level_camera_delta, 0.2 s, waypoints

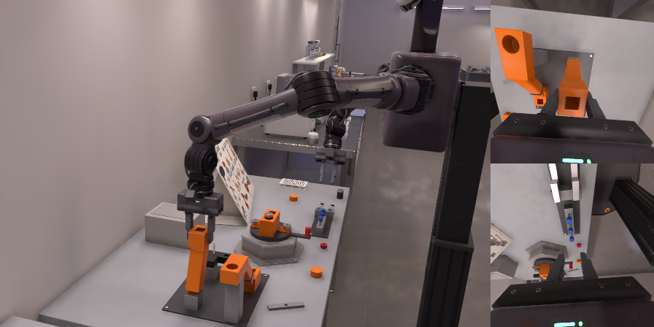R 327 544 1616, -17 82 -54, 96 1 -28, 31. L -99 535 1091, 0 100 0, -96 0 28, 46. Base. Camera 1525, 1 29 96, 100 -4 0

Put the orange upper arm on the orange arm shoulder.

R500500500 L499494500500500500490 B500500500
